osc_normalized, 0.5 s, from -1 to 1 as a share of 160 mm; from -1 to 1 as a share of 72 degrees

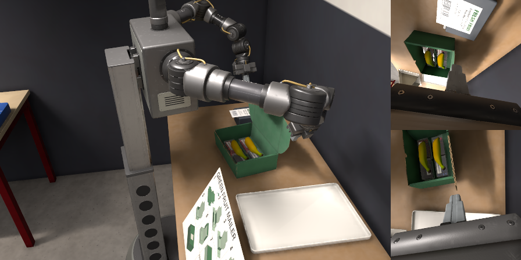R 506 -240 1016, -3 50 -87, 100 6 0, 0. L 506 241 1018, -3 -50 -87, 100 -4 0, 0. Base. Camera -151 -1258 1835, 20 81 -55, 96 -27 -5

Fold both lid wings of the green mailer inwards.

[0.004, 0.127, -0.018, 0.000, 0.001, 0.003, 1.00, -0.011, -0.132, -0.031, 0.000, 0.000, 0.007, 1.00, 0.000, 0.000, 0.000]
